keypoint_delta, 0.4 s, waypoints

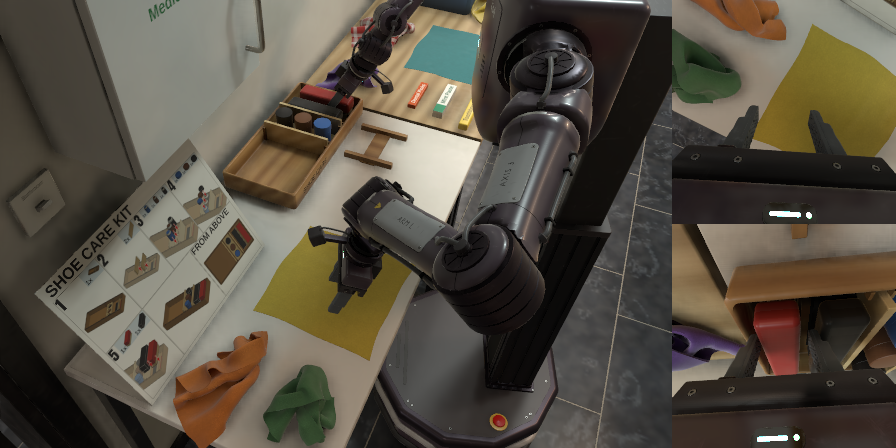R 3 962 1330, -45 87 20, -41 0 -91, 56. L 0 887 634, -34 94 0, 1 0 100, 59. Base. Camera 1781, 0 74 67, 100 0 0

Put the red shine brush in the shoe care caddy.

R500500501504501507500502499 L500500500500500500500500500 B500500500
